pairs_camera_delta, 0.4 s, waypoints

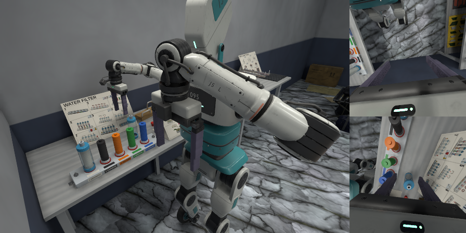R -316 -36 1082, 2 88 47, -77 -29 57, 76. L 4 99 507, 2 88 48, 67 34 -66, 128. Base. Camera 1516, -2 -88 -48

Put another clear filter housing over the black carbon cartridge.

R: position x=+32 y=-15 z=+60 rotation rx=+0.7 ry=+6.8 rz=+3.4 | L: position x=+0 y=+0 z=+0 rotation rx=-0.1 ry=+0.0 rz=+0.0 | base forward=+0 left=+0 turn_left=+0.0
